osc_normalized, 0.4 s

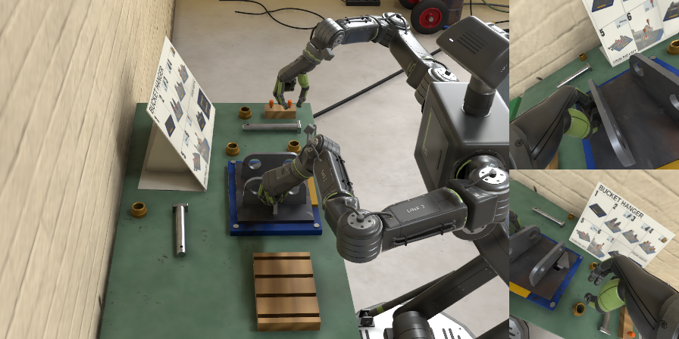R 422 -300 1038, -5 18 -98, 100 1 -5, 22, tips 15 28 124, 24 65 125, 6 66 125, -10 40 66, -22 39 60. L 483 -20 920, -2 -18 -98, -100 -1 2, 5, tips 15 -37 124, 24 -56 125, 6 -57 125, -10 -43 56, -22 -42 51. Base. Camera 636 1340 2072, -6 -79 -61, -100 4 3

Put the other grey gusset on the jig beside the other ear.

[0.000, 0.000, 0.000, 0.000, 0.000, 0.000, 0.53, 0.000, 0.000, 0.000, 0.000, 0.000, 0.000, 0.000, 0.000, 0.000, 0.000, 0.000, 0.000, 0.000, 0.000, 0.000, 0.000, -0.002, -0.033, 0.000, 0.000, 0.000, 1.00, 0.000, 0.000, 0.000, 0.000, 0.000, 0.000, 0.000, 0.000, 0.000, 0.000, 0.000, 0.000, 0.000, 0.000, 0.000, 0.000, 0.000, 0.000]
